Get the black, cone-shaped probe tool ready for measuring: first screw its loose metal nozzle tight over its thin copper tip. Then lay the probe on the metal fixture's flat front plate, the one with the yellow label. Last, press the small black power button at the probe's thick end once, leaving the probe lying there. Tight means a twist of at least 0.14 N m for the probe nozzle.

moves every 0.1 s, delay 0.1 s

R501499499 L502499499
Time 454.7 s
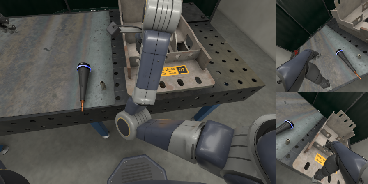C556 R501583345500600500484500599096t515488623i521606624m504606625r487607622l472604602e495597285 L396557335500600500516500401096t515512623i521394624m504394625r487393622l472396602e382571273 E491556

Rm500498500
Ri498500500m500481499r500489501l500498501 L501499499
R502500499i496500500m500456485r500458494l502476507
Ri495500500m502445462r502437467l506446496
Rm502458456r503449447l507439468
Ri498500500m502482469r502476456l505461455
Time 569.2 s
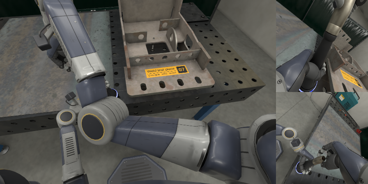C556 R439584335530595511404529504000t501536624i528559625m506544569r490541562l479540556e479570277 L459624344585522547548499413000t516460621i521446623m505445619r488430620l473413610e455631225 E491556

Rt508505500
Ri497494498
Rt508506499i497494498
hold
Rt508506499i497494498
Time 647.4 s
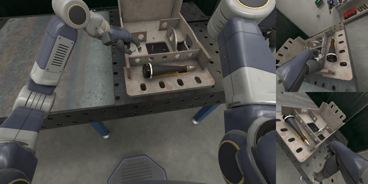C556 R610579354500600500452500588072t515488623i516606624m507543574r490540566l478539559e553534323 L484584348507600506423509437000t533422594i529390621m505460564r490462559l478462555e415588296 E491556

L479490481503500496500
L479491482503500496500
L480492483503500496500
L482494485502500497500
L485495487501501498500
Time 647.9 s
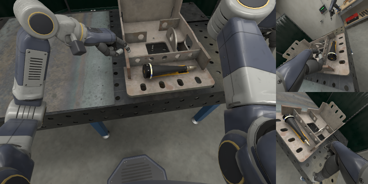C556 R610580354500600500452500588072t515488623i516606624m507543574r490540566l478539559e553534323 L474579339515598513424520438000t533422594i529390621m505460564r490462559l478462555e408594289 E491556

L488496490501500498500
L491497492501500499500
L495498495
L498499497
hold
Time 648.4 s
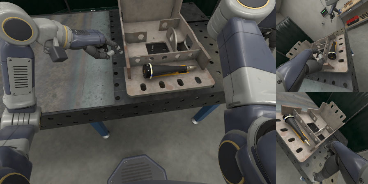C556 R610580354500600500452500588072t515488623i516606624m507543574r490540566l478539559e553534323 L468577335518597515425523439000t533422594i529390621m505460564r490462559l478462555e405597285 E491556

hold
hold
hold
hold
L500499499
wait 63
E497496
E481476
E457445
E434417
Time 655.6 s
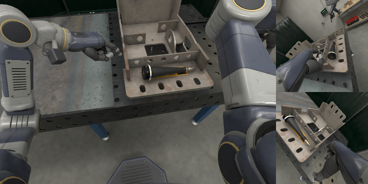C556 R609580355500600500451500587072t515488623i516606624m507543574r490540566l478539559e552534323 L467577335518597515425523438000t533422594i529390621m505460564r490462559l478462555e405597284 E489553

E424404
E432414
E455442
hold
hold
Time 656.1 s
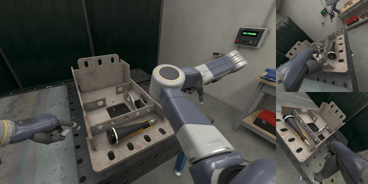C531 R563590379500600500425500566072t515488623i516606624m507543574r490540566l478539559e519545330 L435587314512597520449523417000t533422594i529390621m505460564r490462559l478462555e393607245 E470530

hold
hold
hold
hold
hold
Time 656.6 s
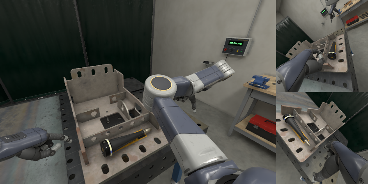C527 R555588383500600500422500563072t515488623i516606624m507543574r490540566l478539559e513543332 L430586311511597521453523415000t533422594i529390621m505460564r490462559l478462555e391605241 E469527

hold
hold
hold
hold
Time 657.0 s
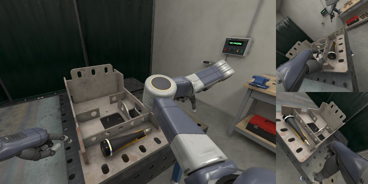C527 R555588383500600500422500563072t515488623i516606624m507543574r490540566l478539559e513543332 L430586311511597521453523415000t533422594i529390621m505460564r490462559l478462555e391605241 E469527

hold
hold
hold
hold
hold
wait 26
done
